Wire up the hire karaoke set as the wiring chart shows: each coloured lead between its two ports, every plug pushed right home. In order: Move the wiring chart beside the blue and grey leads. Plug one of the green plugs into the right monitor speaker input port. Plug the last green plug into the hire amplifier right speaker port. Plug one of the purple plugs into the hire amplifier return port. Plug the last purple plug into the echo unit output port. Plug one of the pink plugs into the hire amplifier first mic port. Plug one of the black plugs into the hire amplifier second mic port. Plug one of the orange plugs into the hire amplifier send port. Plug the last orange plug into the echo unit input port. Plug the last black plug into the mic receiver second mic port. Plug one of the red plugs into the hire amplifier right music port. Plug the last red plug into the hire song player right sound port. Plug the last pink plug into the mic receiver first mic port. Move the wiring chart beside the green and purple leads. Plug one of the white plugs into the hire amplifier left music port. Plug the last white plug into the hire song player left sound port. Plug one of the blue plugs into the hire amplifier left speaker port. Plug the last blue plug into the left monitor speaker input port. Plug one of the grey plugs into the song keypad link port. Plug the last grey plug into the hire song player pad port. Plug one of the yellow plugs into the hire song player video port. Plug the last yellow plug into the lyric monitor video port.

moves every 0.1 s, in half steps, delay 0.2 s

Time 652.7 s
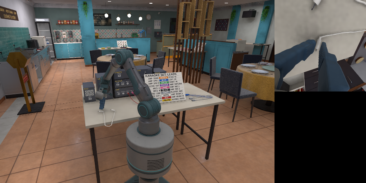C521 R418672586486593467494466406014e476550554

R500516490502500502496
R501512494
R501508496
hold
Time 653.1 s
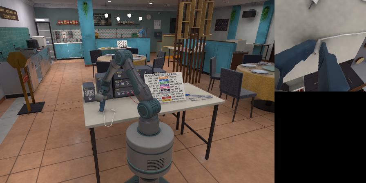C521 R418676584486593467494466406012e475551555

R504500497
R504500497
hold
R502500500
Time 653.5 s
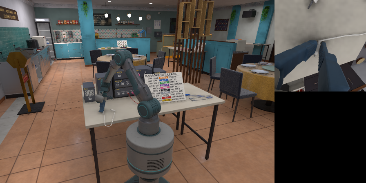C521 R418678584485593468494466406010e475551555

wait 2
R502500500500500500503
R502500500500500500503
R502500500500500500503
R502500500500500500494
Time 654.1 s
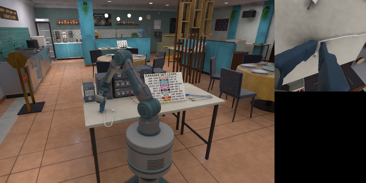C521 R418678584485593467494466406013e475552555

hold
hold
hold
hold
hold
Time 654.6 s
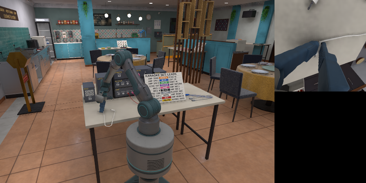C521 R418678584486593467494466406006e474552555

hold
R502500500500500500504
hold
R502500498500498498500
R501502496495498495500
R501502496493498493500
hold
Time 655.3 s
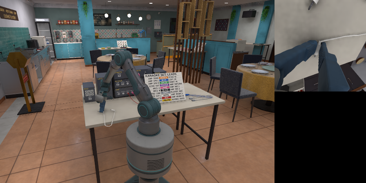C521 R418678584486593467494466406010e474552555

hold
hold
R502502498500500500503
hold
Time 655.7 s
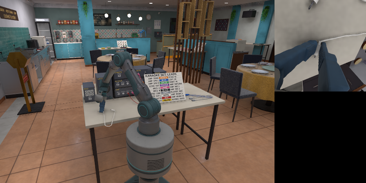C521 R418678584490593463494463407010e473554557

hold
R502502498500500502496
hold
hold
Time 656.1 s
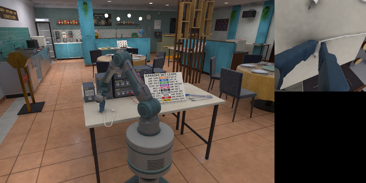C521 R418678584490593464494463407012e473554557

R501502496500500500504
hold
hold
hold
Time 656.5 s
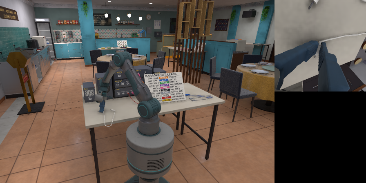C521 R418678584490593464494463407007e473554557

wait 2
R495502497500504500500
R488502498500508500500
R480500501500512502500
R472500503500516502500
R469500500500520502500
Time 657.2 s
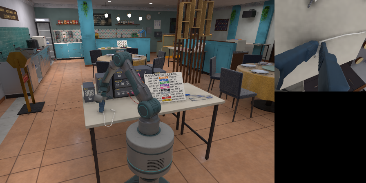C521 R417678584490593464491463408007e472554557

R467500500500522502500
R466502499501522502500
R465504501501522502500
R464504501501522502500
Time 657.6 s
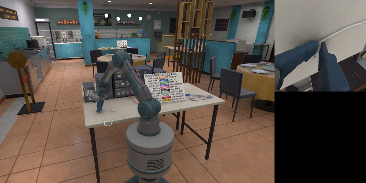C521 R411678585485593465479463410007e471555557

R462504498501524502500
R461504501501524502500
R464504501500524500500
R470504501500524500500
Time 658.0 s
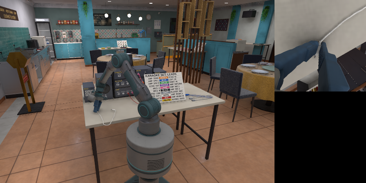C521 R403678585479593469464463414007e469556556

R471504502502524503500
R473504504501526502500
R475504504501526502500
R474504504501526502500
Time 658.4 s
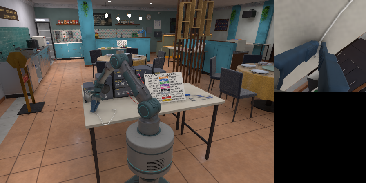C521 R397678586474593473450463422007e467557555

R474502505500526503500
R476502505500528500500
R474502509501528501500
R478502505502526501500
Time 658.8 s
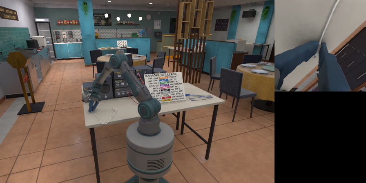C521 R391678587470593478436463433007e466557554

R478502506502526501500
R474502507503528502500
R474502508502528501500
R478502507501524503500
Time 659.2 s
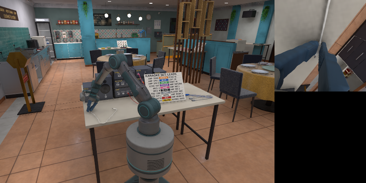C521 R386678589466593484424463446007e464557553

R480502506501520503500
R484502507502516501500
R490504503502510501500
R496504501502504501500
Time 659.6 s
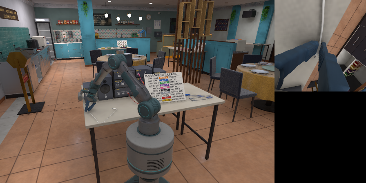C521 R382678591463592490416462461007e463558552

hold
hold
hold
R496504492500504500500
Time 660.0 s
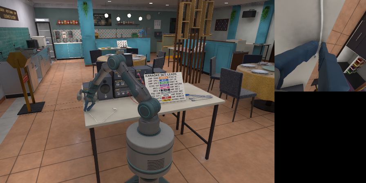C521 R380678592463593492414463464007e462558552

R492504487500508500500
R489504482502508499500
R489504480503504497500
R491504481505500491500
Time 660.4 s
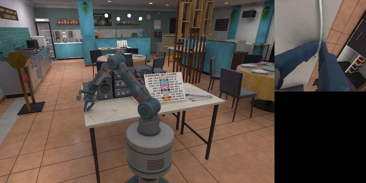C521 R379678591463593493413463467007e462558551

R494506484506498487500
R497506487507500481500
R502506492510500478514
R504504495516500480505
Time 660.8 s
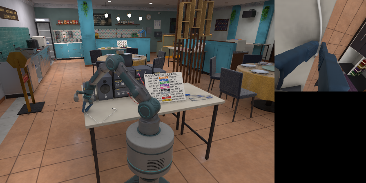C521 R377678588470595497411470467006e459558549

R503504497522502482500
R506504500525504487500
R503498503524502491500
R503498503522500492500
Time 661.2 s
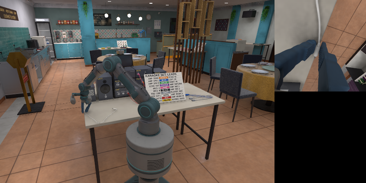C521 R377680587484598509407488465011e455560544

R501500503519500494500
R502500501512502496500
hold
hold
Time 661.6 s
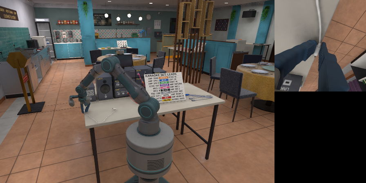C521 R377680588489597523406498465012e453560540

hold
R503500499499500502494
R503500499499500502494
R503500499500500500494
hold
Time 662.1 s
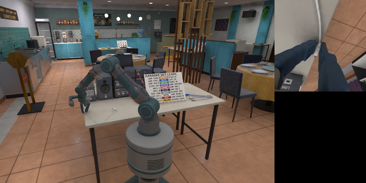C521 R377680588490596524406499465011e453560540

R501500498500500500495
R503498499499500502495
R503498499499500502495
hold
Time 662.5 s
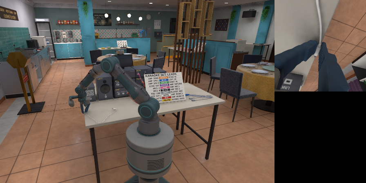C521 R377680588490596524406499465009e453560539

hold
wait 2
R503480499
R503460497
R506436496
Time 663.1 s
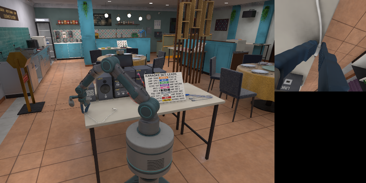C521 R377680588489596524406498465009e453560540

R510424495502500501500
R518420496504500501500
R525422496504500501500
R529424498504502501500
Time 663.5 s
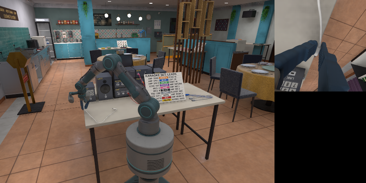C521 R378669587489596524406498465009e458554537

R531426496504502501500
R533426497506502502500
R535424497
R535424497504502501500
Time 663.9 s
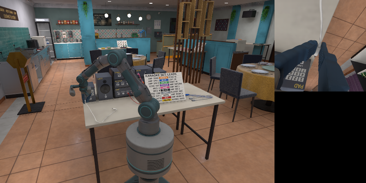C521 R384653587487595527406498466009e467546533

R535424497503502503500
R533424496505502504500
R534426494
R532426493504500501500
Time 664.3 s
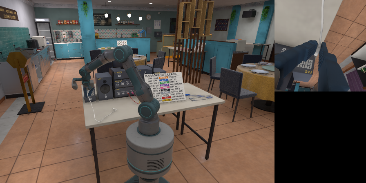C521 R390638587486594530406496467009e478539528

R531424495506502502500
R533422496506502502500
R533422496506502502500
R532422498
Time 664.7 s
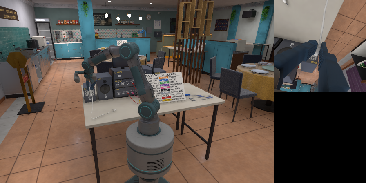C521 R397622586484593534406496467009e488534523

R532424498503502503500
R532424497503502503500
R531424495503500503500
R527424493503500505500
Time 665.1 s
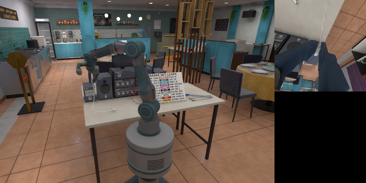C521 R403607585483592536405495468009e498531519

R523424494503500505500
R521422493503502505500
R521420493501502504500
R522420494501500504500
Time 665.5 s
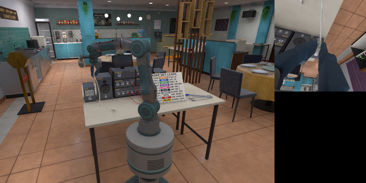C521 R409591585480590539406492468009e505529515

R524420496503500505500
R524420496503500505500
R520420493503500505500
R519420490503500505500
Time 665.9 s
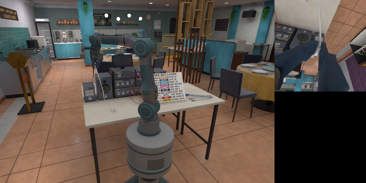C521 R413574584477589540406489469009e510529513

R521420491503502505500
R521420490501502504500
R518422492501500504500
R518424492501500504500
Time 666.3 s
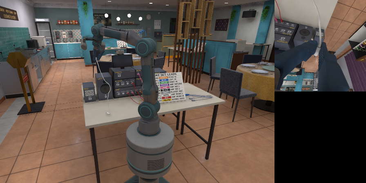C521 R417558582474587542406487469009e513528511

R519430488501500506500
R511444474499500506500
R500462457497500507500
R486482441492498509500
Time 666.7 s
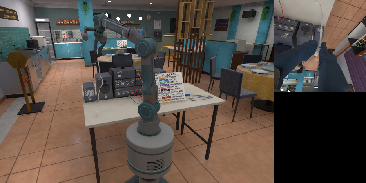C521 R420543581471586542406483469009e513528512

R482498430488496508500
R480504422489496508500
R478504420489498508500
R479504420486498510500
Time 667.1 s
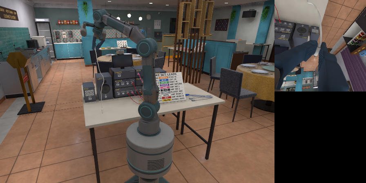C521 R418538570466586538408477469009e515528510

R480508421486496510500
R484506421487496510500
R485506420487496509500
R488512428487498507500
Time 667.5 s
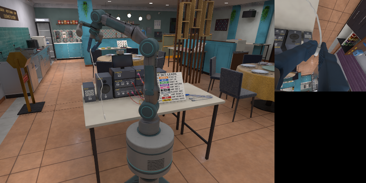C521 R413540553460586530410468470009e518528508

R488524440492498503500
R492540459494498497500
R497556472497498492500
R500570480499498490500
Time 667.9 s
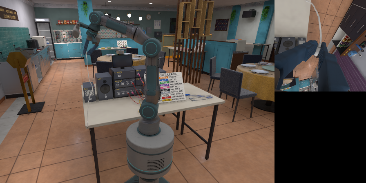C521 R409543539455586523412462471009e522528507

R502576484501498488500
R504570488502498488500
R503560492499498490500
R503544496499500492500
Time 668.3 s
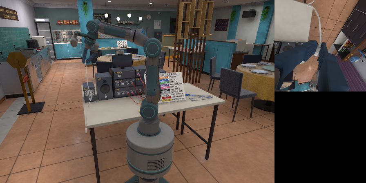C521 R408558534461589522410468470009e523528507

R504528499501500494500
R504512499
hold
R502498498
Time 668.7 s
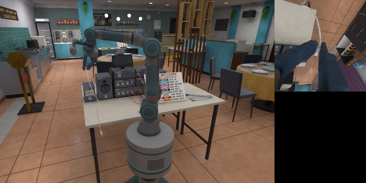C521 R408568533467592522408474469009e522528507

hold
hold
hold
hold
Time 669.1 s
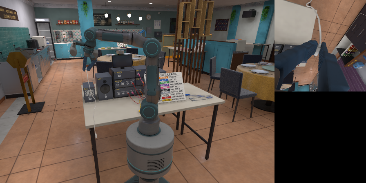C521 R408569533467592522408474469009e522528507

hold
hold
hold
hold
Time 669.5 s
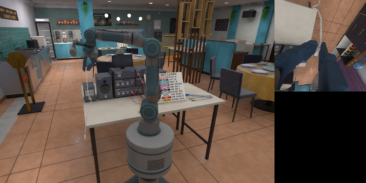C521 R408569533467592522408474469009e522528507

hold
hold
hold
hold
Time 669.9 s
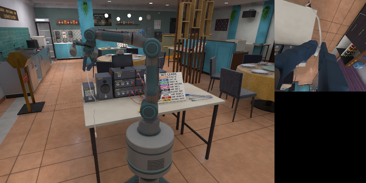C521 R408569533467592522408474469009e522528507

hold
hold
hold
hold
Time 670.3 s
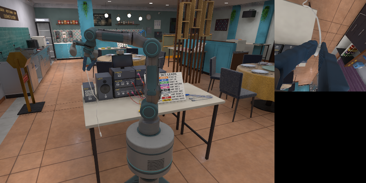C521 R408569533467592522408474469009e522528507

hold
hold
hold
hold
